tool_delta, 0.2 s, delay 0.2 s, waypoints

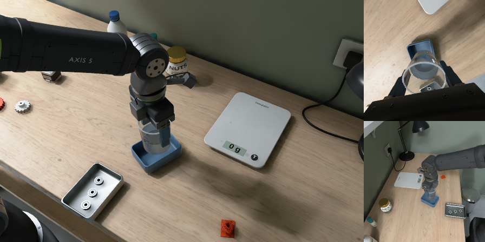R -78 654 522, 0 100 0, 59 0 -81, 74. Camera 759, -2 77 64, 100 2 0

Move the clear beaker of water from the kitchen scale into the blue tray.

R499497505500500500490
